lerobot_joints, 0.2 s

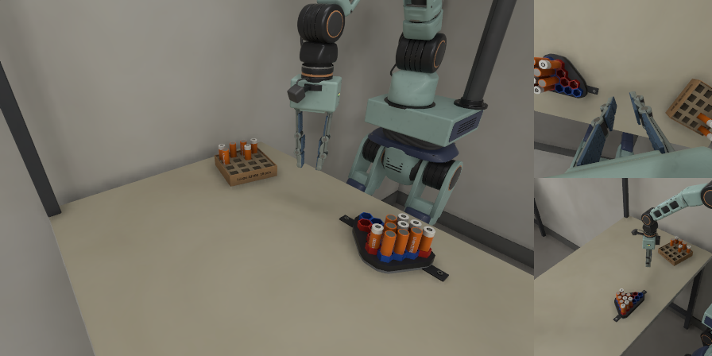R joints -8 26 -5 107 3 46 -30, 498 32 145, 1 1 -100, 52 -85 0, 32. Torso joints 407. Base. Camera 978 472 462, -54 -68 -50, -78 62 0
{"j1.pos": -7.8, "j2.pos": 26.1, "j3.pos": -5.0, "j4.pos": 107.3, "j5.pos": 3.5, "j6.pos": 46.3, "j7.pos": -30.5, "grip.pos": 23, "t1.pos": 406.5, "forward.pos": 0.0, "left.pos": 0.0, "turn_left.pos": 0.0}

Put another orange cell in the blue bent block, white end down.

{"j1.pos": -1.8, "j2.pos": 27.1, "j3.pos": -5.7, "j4.pos": 105.6, "j5.pos": 3.6, "j6.pos": 47.0, "j7.pos": -37.1, "grip.pos": 23, "t1.pos": 406.5, "forward.pos": 0.0, "left.pos": 0.0, "turn_left.pos": 0.0}
